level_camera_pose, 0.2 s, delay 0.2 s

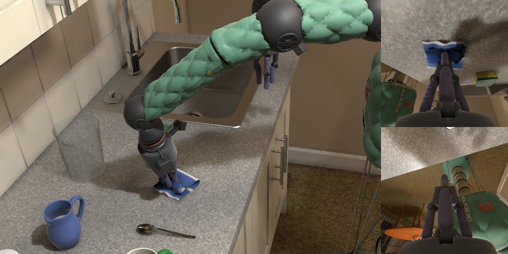R 148 647 1157, 0 100 0, 4 0 100, 26. L -113 802 959, 16 97 20, -98 13 15, 6. Camera 831, -4 56 83, 100 8 0
R537662539500600500504500600026 L472700490516597520402513515006

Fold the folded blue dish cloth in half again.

L472700489516597520402513515032
